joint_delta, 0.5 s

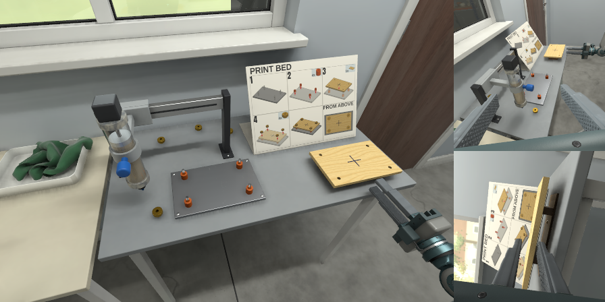R joints 15 93 -91 119 -85 -77 62, 411 -545 44, 100 2 1, 1 -3 -100, 27. L joints 23 66 29 129 -55 82 -10, 402 310 391, 37 -82 -44, -91 -41 0, 110. Torso joints 605. Base. Head -14 44. Camera 132 -20 574, 70 -17 -69, -24 -97 0

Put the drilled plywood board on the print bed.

R503493505488511511520500 B500500500
